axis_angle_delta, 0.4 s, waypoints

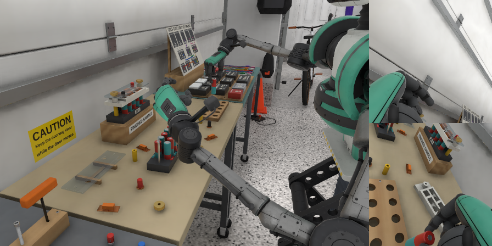R 487 -518 976, 0 6 -100, 71 70 4, 6, tips 16 31 124, 16 60 125, 6 44 67, -10 40 59, -21 39 53. L 489 41 1089, 0 -100 0, -82 0 -58, 20, tips 15 -23 124, 16 -72 125, 6 -43 74, -10 -40 66, -21 -39 60. Base. Camera 278 766 1298, 24 -89 -38, -96 -27 0

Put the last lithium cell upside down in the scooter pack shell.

right position: 0.0 9.3 2.8; rotation: 0.99 0.11 -0.08 17.6; gripper: 0.0; thumb: 0.3 2.7 -1.1; index: 0.4 -2.6 -1.2; middle: 0.0 0.1 -0.3; ring: -0.1 0.1 -0.3; little: 0.0 0.1 -0.1
left position: 0.0 0.0 0.0; rotation: 0.36 -0.81 -0.47 0.1; gripper: 2.0; thumb: 0.0 0.0 0.0; index: 0.0 0.0 0.0; middle: 0.0 0.0 -0.1; ring: 0.0 0.0 0.0; little: 0.0 0.0 0.0
base: 0.0 0.0 0.0
